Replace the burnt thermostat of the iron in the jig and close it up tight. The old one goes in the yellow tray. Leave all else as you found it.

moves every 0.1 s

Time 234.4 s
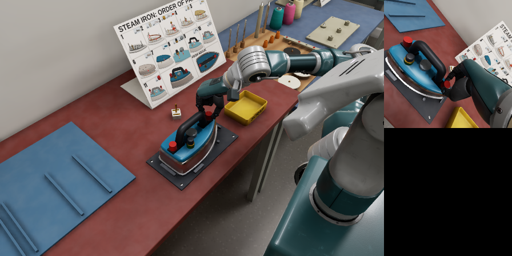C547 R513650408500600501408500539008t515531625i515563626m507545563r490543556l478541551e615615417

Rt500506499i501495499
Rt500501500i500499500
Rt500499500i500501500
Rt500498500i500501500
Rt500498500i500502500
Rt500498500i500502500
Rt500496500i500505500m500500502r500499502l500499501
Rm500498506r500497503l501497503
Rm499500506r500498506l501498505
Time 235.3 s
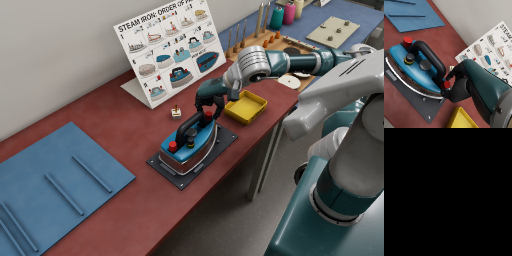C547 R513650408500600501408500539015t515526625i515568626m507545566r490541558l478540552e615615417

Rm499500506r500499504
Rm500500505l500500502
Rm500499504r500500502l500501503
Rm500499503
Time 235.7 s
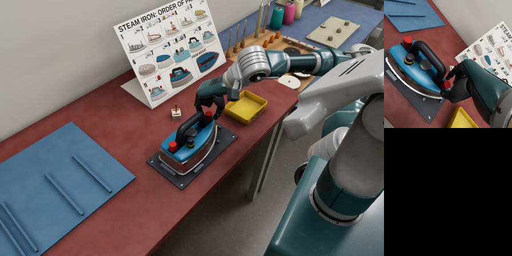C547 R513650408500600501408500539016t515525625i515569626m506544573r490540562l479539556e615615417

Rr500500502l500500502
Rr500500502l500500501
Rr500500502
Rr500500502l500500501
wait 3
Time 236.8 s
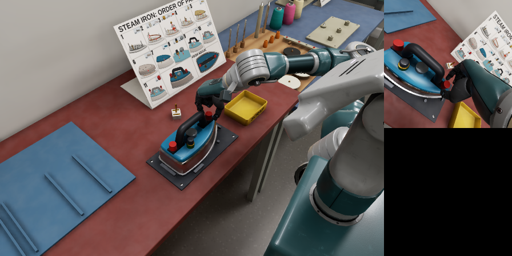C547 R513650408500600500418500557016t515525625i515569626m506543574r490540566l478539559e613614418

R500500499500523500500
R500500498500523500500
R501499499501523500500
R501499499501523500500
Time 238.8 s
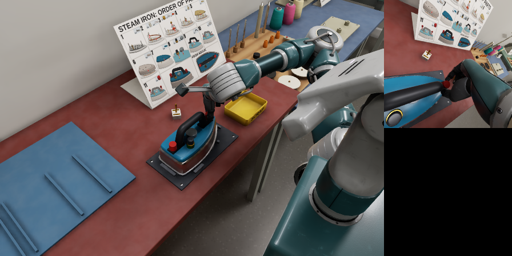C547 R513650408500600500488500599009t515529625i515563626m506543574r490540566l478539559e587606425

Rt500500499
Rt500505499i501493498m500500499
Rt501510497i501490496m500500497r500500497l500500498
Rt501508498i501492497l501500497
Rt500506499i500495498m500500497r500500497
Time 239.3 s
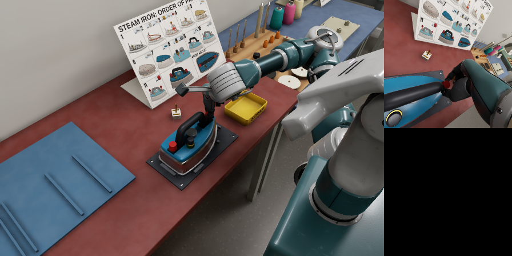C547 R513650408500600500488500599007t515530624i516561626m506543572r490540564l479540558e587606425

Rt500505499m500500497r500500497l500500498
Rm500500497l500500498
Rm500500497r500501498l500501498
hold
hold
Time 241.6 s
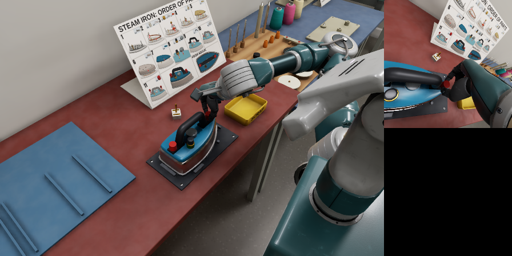C547 R513650408501600500452500588007t516531624i516561625m507545564r490542557l478542552e599610423

R500499498500469500500i501490497r500501499
R500499498500469501500t499508498l500500499
R501499499500469501500
R501499499500469500500
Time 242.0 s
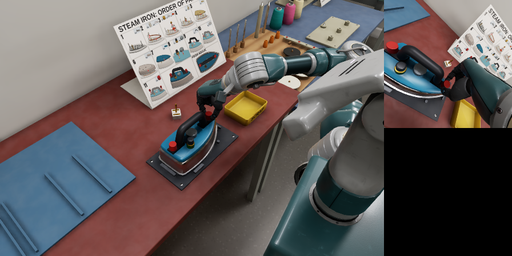C547 R513650408500600501417500556007t516531624i515562626m507545563r490543556l478542551e612614418

R500499499500478500500
hold
hold
R500499499500500500500
hold
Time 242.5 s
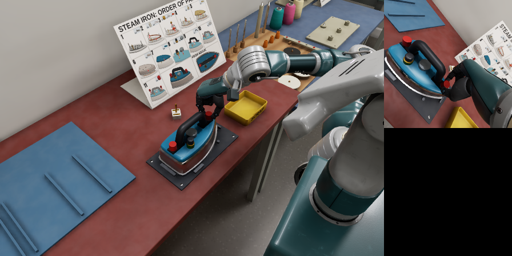C547 R513650408500600501408500539007t516531624i516561626m507545563r490543556l478542551e615615417

hold
R500498498
Rt498508497m500501499
hold
R501497498
hold
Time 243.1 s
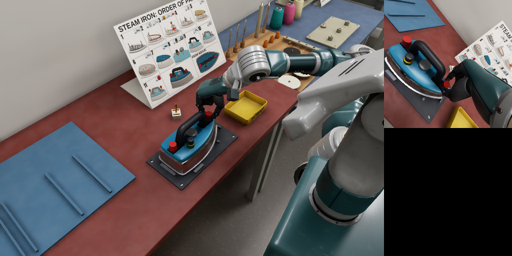C547 R513650408500600501408500539007t516531624i515561626m507545563r490543556l478542551e615615417

R500500498
hold
hold
R500499499
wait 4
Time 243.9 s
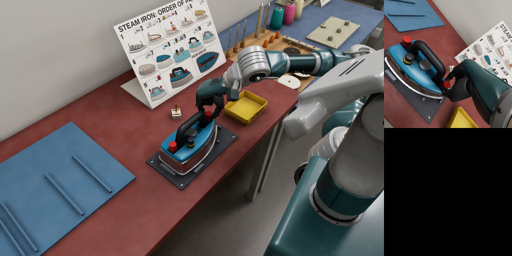C547 R513650408500600501408500539009t516530624i516562626m507545563r490543556l478542551e615615417

hold
Rt500508498
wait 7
Rt500504499i501495499
Rt500499500i500499500
Ri500501500
Rt500499500i500501500
Rt500498500i500502500
Rt500497500i500503500
Rt500496500i500505499m500498503r500498503l501499503
Rm500499503r500499503
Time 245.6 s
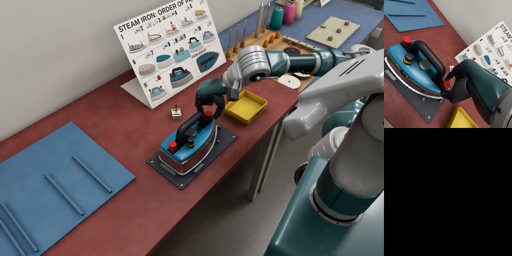C547 R513650408500600501408500539015t516526624i516567625m507544564r490542558l478541553e615615417

Rm500498508r500498507l501498506
Rm500499507
Rm499500506r500500503l500500503
Rt499500500m499501503r500500502l500500502
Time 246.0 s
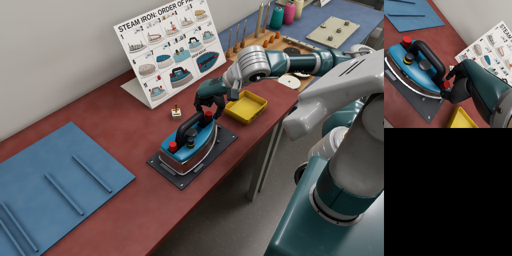C547 R513650408500600501408500539016t515525624i516569625m506543572r490541564l479539558e615615417

Rm500500502r500500502l500500502
Rm500500502
hold
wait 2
R500500499500505500500
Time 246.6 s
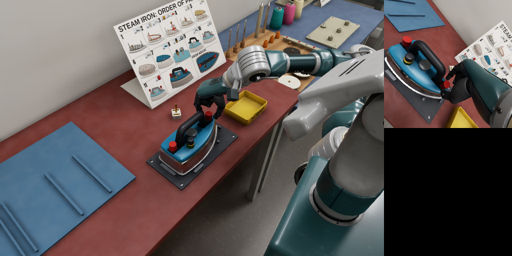C547 R513650408500600501408500540016t515525624i516569625m506543574r490541565l479539559e615615417

R500500499500515500500
R500500498500521500500
R500499498500523500500
R500499499500523500500
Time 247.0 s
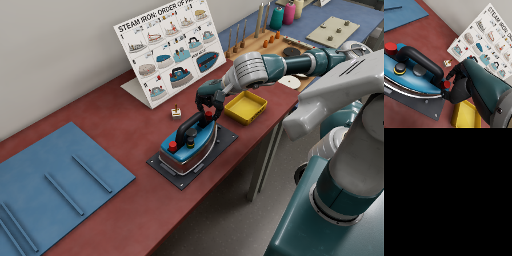C547 R513650408500600500425500566016t515525624i516569625m506543574r490541565l479539559e610614419

R500499499500523500500
R501500498500523500500
R501500498500523500500
R500500498500523499500
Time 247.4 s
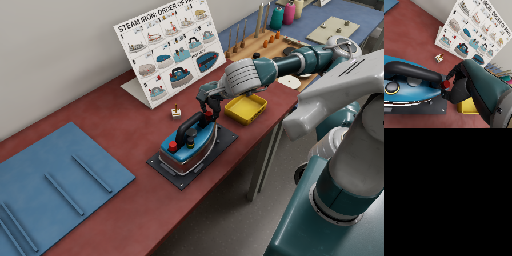C547 R513650408500600500452500588016t515525624i516569625m506543574r490541565l479539559e601612422

R500499499501523499500
R500499499501523500500
R500499499500523500500
R500499499500518500500
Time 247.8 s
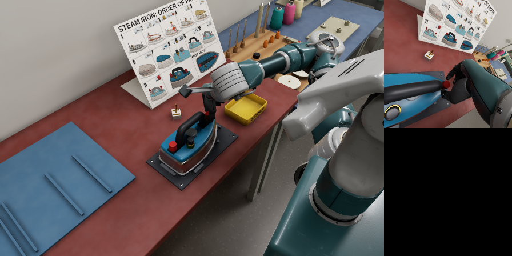C547 R513650408500600500484500599016t515525624i516569625m506543574r490541565l479539559e589609425

hold
R500500498500502500500
hold
hold
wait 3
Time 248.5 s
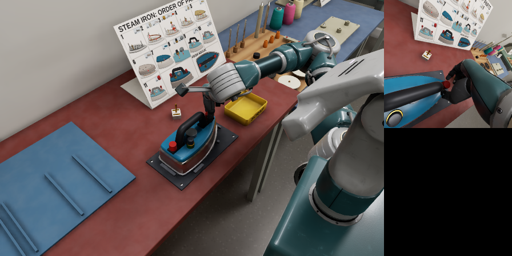C547 R513650408500600500488500599016t515525624i516569625m506543574r490541565l479539559e586609425

Rt500504500i499497500
hold
hold
Rt500503500i500496500
Rt500503500
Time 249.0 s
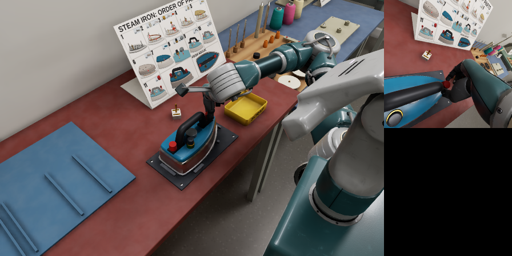C547 R513650408500600500488500599010t515529624i515565625m506543574r490541565l479539559e586609425

Rt500501500i500496500
Rt500498500i500496500
Ri500498500
Rt501504499i501497499m500500499
Rt501510498i501493498m500500497r500500497l500500498
Rl501500497
Ri501493498m500500497r500500497
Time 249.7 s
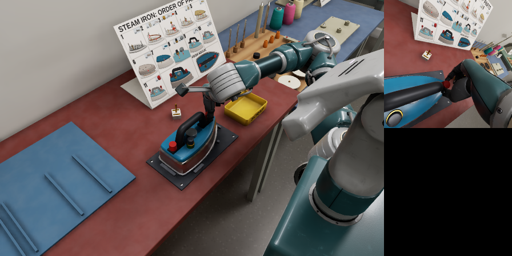C547 R513650408500600500488500599008t515530624i515562625m506543572r490541563l479539557e587609425

Rm500500497r500500497l501501498
Rm500500497l500500498
Rm500500497r500500497l500500498
hold
Rm500500497r500501497l500501498
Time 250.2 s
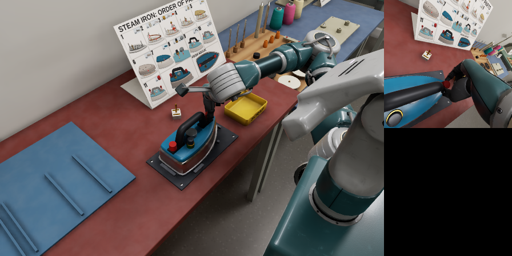C547 R513650408500600500488500599008t515530624i516562625m506544568r490541559l479540554e587609425

hold
Rm500500497r500501498l500501498
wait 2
Rm500501498r499501499l500501499
hold
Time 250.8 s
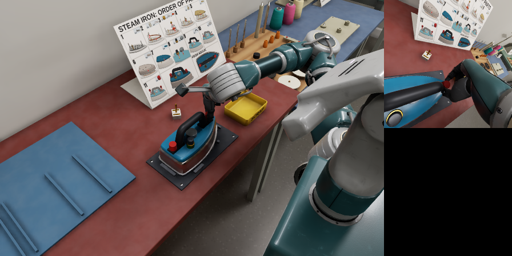C547 R513650408500600500488500599008t515530624i516562625m506544563r490542556l478542551e586609425

hold
hold
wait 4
R501499499500493500500
R501499499500481499500
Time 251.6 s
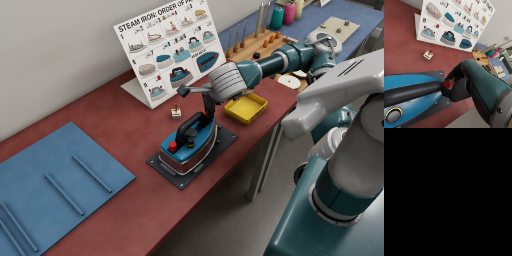C547 R513650408500600500480500598008t516530624i516562625m506545562r490543556l478542551e588609425

R500499498500472500500
R500499498500469500500
R500499498501469500500
R500500499501470500500
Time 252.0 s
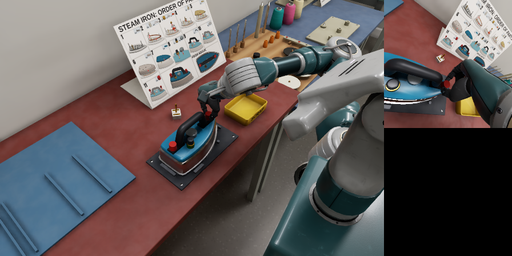C547 R513650408501600501440500580008t516531624i516562625m506545562r489543556l478542551e601612422

R500499499500470501500
R501499499500469501500
R501499499500469500500
R500499499500475500500t498507498i501492498
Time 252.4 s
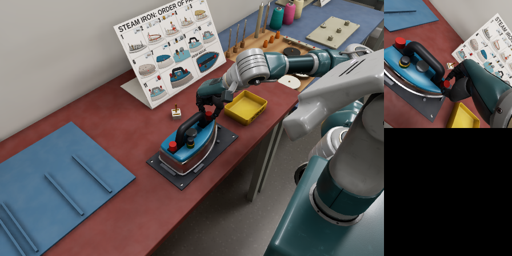C547 R513650408501600501411500546007t517531624i516562625m506545562r489543556l478542551e613615418

R500499499500487501500
hold
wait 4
R500498499
hold
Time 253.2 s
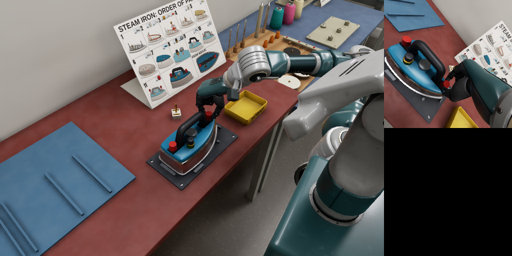C547 R513650408500600501408500540007t516531624i515562625m506545562r489543556l478542551e615616417

R500497499
Rt497507498
R500500498
hold
R501499499
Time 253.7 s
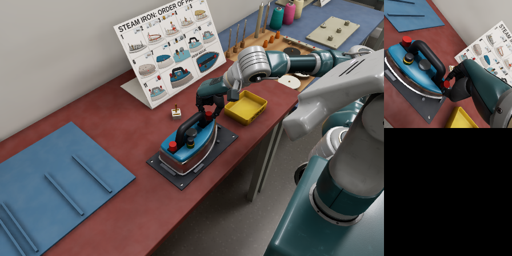C547 R513650408500600501408499540007t515531624i515562625m506545562r489543556l478542551e615616417

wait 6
Rt501507498
hold
hold
R500499498
hold
hold
hold
hold
Rt500504499i501495499
Rt500501500i500499500
Rt500499500i500501500
Rt500498500i500501500
Rt500498500i500502500
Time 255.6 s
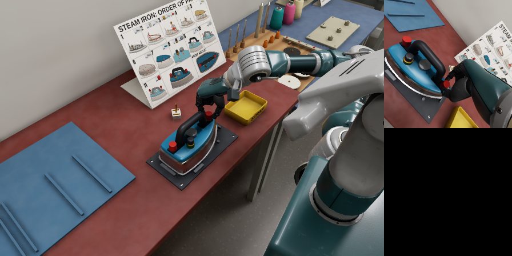C547 R513650408500600501408500540010t516529624i515564626m506545562r489543556l478542551e615616417

Rt500497500i500502500
Ri500504500m500500501
Rt500497500m500499505r500499504l500500503
Rm500498507l501498505
Rm500499507r501497504l501497504
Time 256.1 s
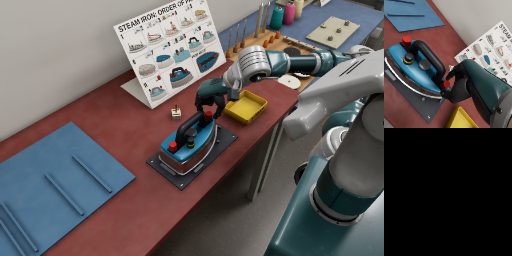C547 R513650408500600501408500540015t516526624i515568626m506543567r490542559l478541554e615616417

Rm500500503r500499505l501498504
Rm500500502r500500505l500499504
Rt499499500m500500502l500500503
Rr500500502
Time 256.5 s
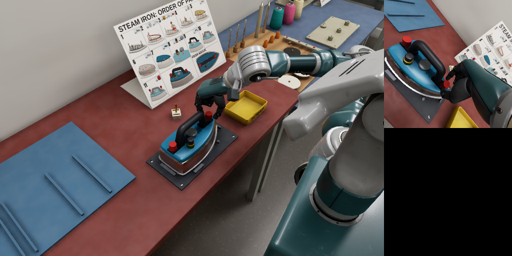C547 R513650408500600501408500540015t515525624i515568626m507543571r490541565l479539559e615616417

Rm500500502
Rm500500502
hold
Rm500501501
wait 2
R500500499500504500500
R500500499500513500500
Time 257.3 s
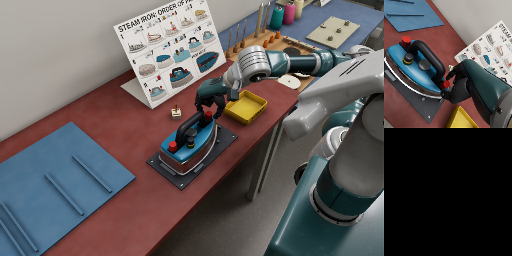C547 R513650408500600501409500542016t515525624i516568626m507543574r490540566l479539559e615616417

R500500498500520500500
R500499499500522500500
R500499499500523500500
R499499499500523500500
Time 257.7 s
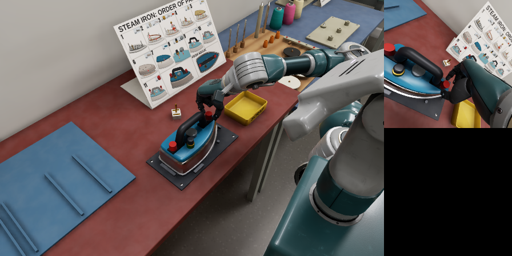C547 R513650408500600501427500568016t515525624i516568626m507543574r490540566l479539559e608615420

R499500499500523500500
R500500498500523500500
R500499498501523500500
R500499498501523499500
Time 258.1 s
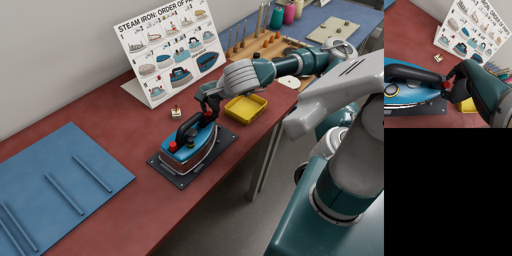C547 R513650408500600501454499589016t515525624i516568626m507543574r490540566l479539559e598613423

R500500499500523499500
R500500499500523500500
R501499498500520500500
R501499498500511500500
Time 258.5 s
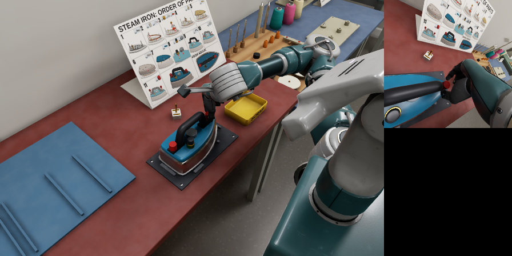C547 R513650408500600500486500599016t515525624i516568626m507543574r490540566l479539559e587612425

hold
hold
hold
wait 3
R500499499t500503501i500494500
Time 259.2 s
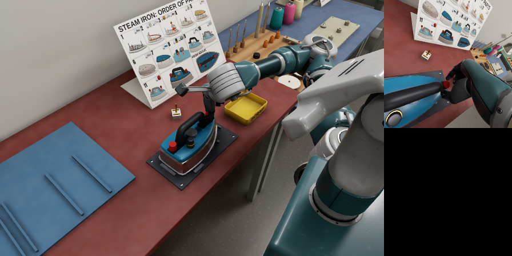C547 R513650408500600500489500599016t515525624i516568626m507543574r490540566l479539559e586612425

Rt500504501
Rt500505500i500493500
Rt500506500i500493500
Rt500501500i500493500
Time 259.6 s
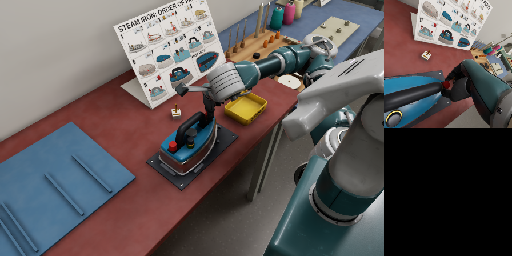C547 R513650408500600500489500599009t515529625i515561627m507544574r490540566l479539559e586612425

Rt501505499i501495498
Rt501509497i502491496m500500497r500500497l500500498
R500500498t501510497i502491496l501500497
Rt501511497i502489497m500500497r500500497
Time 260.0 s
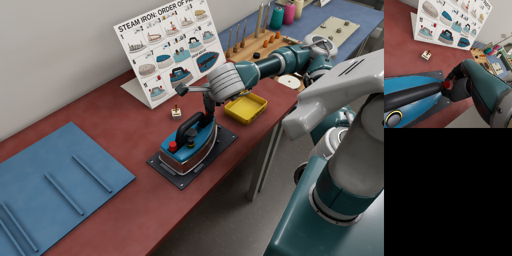C547 R513650408500600500489500599008t515529624i516561626m507544571r490540563l479539557e586612425

Ri501489497m500500497r500500497l501501497
Rm500500497
Rm500500497r500500497l500500498
Rm500500497r500501497l500500498
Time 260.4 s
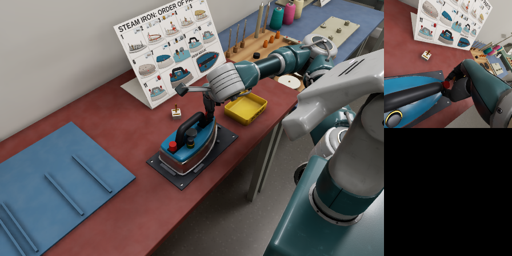C547 R513650408500600500489500599008t515529625i515561626m507544568r490540560l479540554e586612425

hold
Rm500500497r500501498l500501498
hold
hold
Rm500501498r500501498l500501499
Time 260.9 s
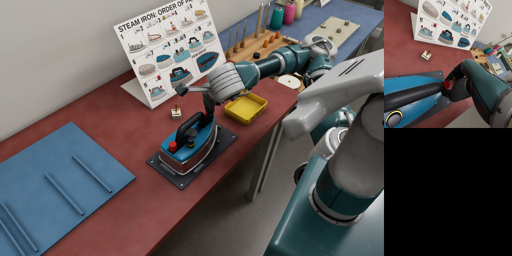C547 R513650408500600500489500599008t515529624i515561626m507545563r490542556l478541551e586612425

hold
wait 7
R500499498500495500500
R500499498500483500500
R501499499500473500500
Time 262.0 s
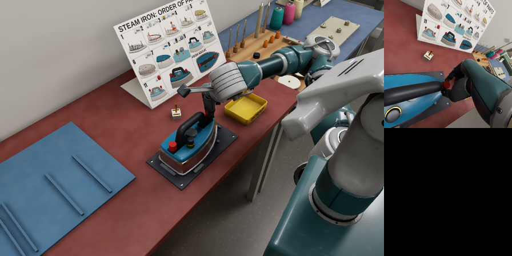C547 R513650408501600500477500597008t515530624i515561626m507545563r490542556l478541551e589612425

R501499499500470500500t501509498i502490497r499501500
R500499499501470500500t500510498
R500500498501471500500t499510498i502489497r500501500
R500500498500471500500t498510497
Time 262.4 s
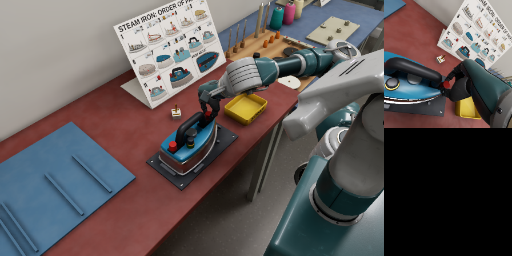C547 R513650408501600501438499578008t517530625i516561626m507545563r490543556l478542551e603615422

R500500499500470500500
R501500499500469500500
R501499499500472500500
R501499499500484501500
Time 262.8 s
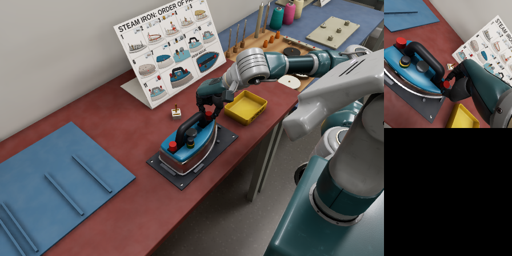C547 R513650408501600502410500544008t516530624i516561626m507545563r490543556l478542551e614616418

hold
R501500499500499500500
hold
hold
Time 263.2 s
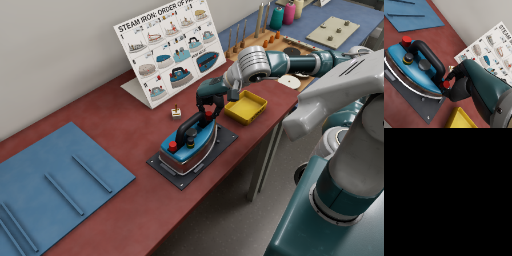C547 R513650408500600502408499539008t516530624i516561626m507545563r490543556l478542551e615616417

hold
R500499499
R500498499
hold
R501498499
R500499498
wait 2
